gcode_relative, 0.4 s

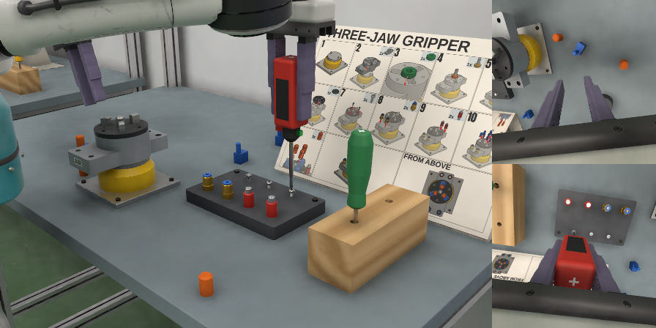R 531 -158 172, 0 -1 -100, -25 97 -1, 42. L 336 277 128, 9 -33 -94, -24 91 -34, 36. Base. Camera 53 -853 414, 46 81 -37, 86 -50 -3

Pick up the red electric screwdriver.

T1 G91 G1 X0.0 Y1.1 Z-6.3 A0.0 B0.0 C0.0 S31.8
